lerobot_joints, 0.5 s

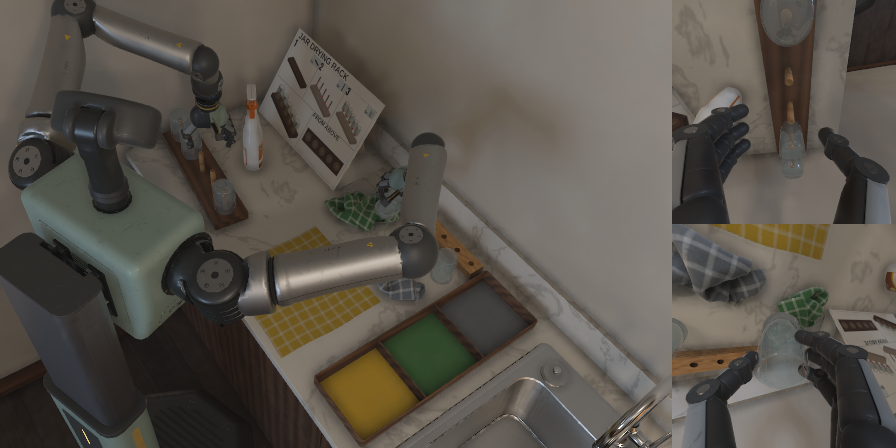R joints 105 50 -105 81 -64 20 42, 662 -285 1099, 23 35 -91, 5 93 37, 52, tips 0 -38 145, 23 21 146, 0 32 146, -23 24 147. L joints 124 32 -124 110 -74 14 129, 526 224 1095, 9 15 -98, -84 55 1, 81, tips 0 50 145, 23 -48 147, 0 -49 147, -23 -48 146. Torso joints 815. Base. Camera -400 -730 2320, 56 32 -76, 57 -82 8
{"right_j1.pos": 105.4, "right_j2.pos": 49.7, "right_j3.pos": -105.5, "right_j4.pos": 80.8, "right_j5.pos": -64.5, "right_j6.pos": 20.2, "right_j7.pos": 41.9, "right_grip.pos": 41, "right_thumb_x.pos": 0.0, "right_thumb_y.pos": -37.7, "right_thumb_z.pos": 144.6, "right_index_x.pos": 23.0, "right_index_y.pos": 21.0, "right_index_z.pos": 146.5, "right_middle_x.pos": 0.0, "right_middle_y.pos": 32.0, "right_middle_z.pos": 146.1, "right_ring_x.pos": -23.0, "right_ring_y.pos": 23.6, "right_ring_z.pos": 146.8, "left_j1.pos": 124.4, "left_j2.pos": 32.3, "left_j3.pos": -124.3, "left_j4.pos": 110.2, "left_j5.pos": -73.6, "left_j6.pos": 13.9, "left_j7.pos": 128.5, "left_grip.pos": 64, "left_thumb_x.pos": 0.0, "left_thumb_y.pos": 49.8, "left_thumb_z.pos": 145.1, "left_index_x.pos": 23.0, "left_index_y.pos": -47.9, "left_index_z.pos": 146.5, "left_middle_x.pos": 0.0, "left_middle_y.pos": -48.6, "left_middle_z.pos": 146.9, "left_ring_x.pos": -23.0, "left_ring_y.pos": -47.6, "left_ring_z.pos": 146.4, "t1.pos": 815.1, "forward.pos": 0.0, "left.pos": 0.0, "turn_left.pos": 0.0}

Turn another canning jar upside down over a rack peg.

{"right_j1.pos": 98.5, "right_j2.pos": 61.8, "right_j3.pos": -98.1, "right_j4.pos": 88.8, "right_j5.pos": -53.0, "right_j6.pos": 31.2, "right_j7.pos": 42.7, "right_grip.pos": 29, "right_thumb_x.pos": 0.0, "right_thumb_y.pos": -24.7, "right_thumb_z.pos": 142.6, "right_index_x.pos": 23.0, "right_index_y.pos": 13.9, "right_index_z.pos": 144.5, "right_middle_x.pos": 0.0, "right_middle_y.pos": 26.7, "right_middle_z.pos": 145.3, "right_ring_x.pos": -23.0, "right_ring_y.pos": 14.8, "right_ring_z.pos": 144.6, "left_j1.pos": 122.4, "left_j2.pos": 28.6, "left_j3.pos": -116.0, "left_j4.pos": 111.8, "left_j5.pos": -67.7, "left_j6.pos": 14.8, "left_j7.pos": 136.3, "left_grip.pos": 64, "left_thumb_x.pos": 0.0, "left_thumb_y.pos": 50.1, "left_thumb_z.pos": 145.0, "left_index_x.pos": 23.0, "left_index_y.pos": -48.0, "left_index_z.pos": 146.9, "left_middle_x.pos": 0.0, "left_middle_y.pos": -48.2, "left_middle_z.pos": 146.9, "left_ring_x.pos": -23.0, "left_ring_y.pos": -48.0, "left_ring_z.pos": 146.4, "t1.pos": 815.4, "forward.pos": 0.0, "left.pos": 0.1, "turn_left.pos": 0.0}
